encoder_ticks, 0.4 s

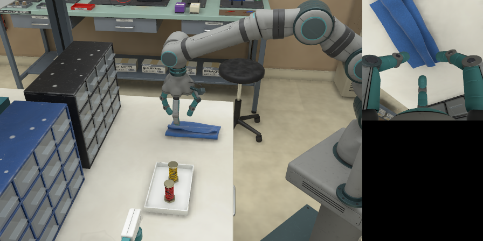R joints -39 28 18 68 0 67 -36, 564 347 76, 0 -1 -100, 27 96 -1, 67, tips 0 -43 178, 37 22 177, -38 22 177. Camera -307 1006 818, 65 -50 -57, -61 -79 -1
1608,2361,2258,2818,2047,2807,1643,67,0,-43,178,37,22,177,-38,22,177

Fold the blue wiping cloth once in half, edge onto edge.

1609,2361,2262,2821,2047,2798,1641,57,0,-41,178,34,19,178,-35,19,177
